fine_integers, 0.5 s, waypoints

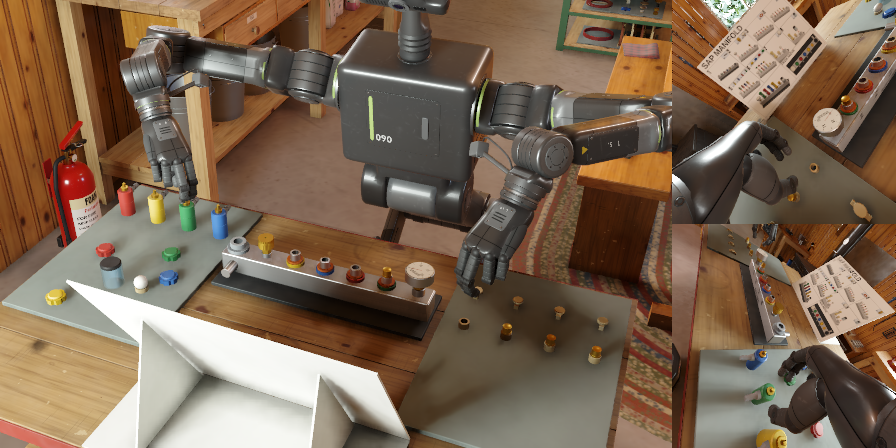R 436 -328 99, 0 1 -100, 65 76 1, 43, tips 15 18 124, 24 75 125, 6 75 125, -10 40 66, -22 39 59. L 513 264 109, 0 0 -100, -92 38 0, 30, tips 15 -25 124, 24 -70 126, 6 -69 125, -10 -40 66, -21 -39 59. Base. Camera 1540 442 896, -77 -32 -56, -38 92 0
43556,-32788,9856,-10823,-29466,-109,4271,1503,1764,12383,2355,7524,12499,580,7545,12513,-989,4045,6607,-2152,3877,5938,51286,26353,10925,-17474,26091,-10,2980,1537,-2462,12411,2402,-6954,12556,611,-6931,12528,-1022,-4025,6563,-2121,-3861,5919,0,0,0

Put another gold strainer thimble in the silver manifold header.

43527,-32786,9887,-10827,-29472,-98,4268,1532,1699,12382,2353,7530,12496,582,7539,12517,-992,4049,6608,-2130,3870,5940,51343,31803,6684,-17458,26073,76,3035,1537,-2471,12411,2399,-6958,12554,608,-6923,12524,-1028,-4014,6564,-2137,-3932,5859,-4,53,-2
